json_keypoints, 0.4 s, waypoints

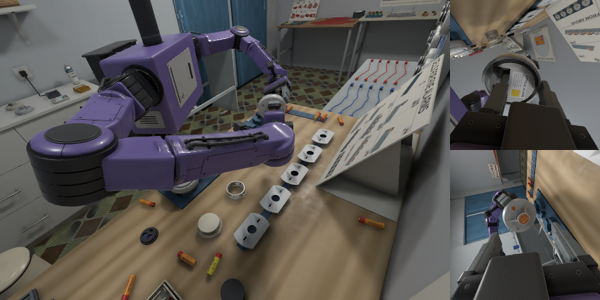R 439 -122 157, 0 96 -29, 2 -29 -96, 90. L 450 11 147, 0 -100 -9, 87 -5 50, 53. Base. Camera 435 -666 485, -23 75 -62, 97 19 -13
{"right": {"points": [439.4, -237.2, 192.1, 437.6, -106.4, 209.5, 440.1, -138.6, 104.4]}, "left": {"points": [450.4, 130.8, 158.4, 481.5, 9.5, 165.2, 418.3, 13.2, 128.9]}, "base": [0.0, 0.0, 0.000]}

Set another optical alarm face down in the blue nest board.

{"right": {"points": [445.4, -325.1, 217.7, 441.4, -195.6, 192.3, 445.3, -259.7, 103.0]}, "left": {"points": [431.4, 118.2, 187.2, 458.4, 1.4, 155.0, 403.4, 14.1, 125.6]}}
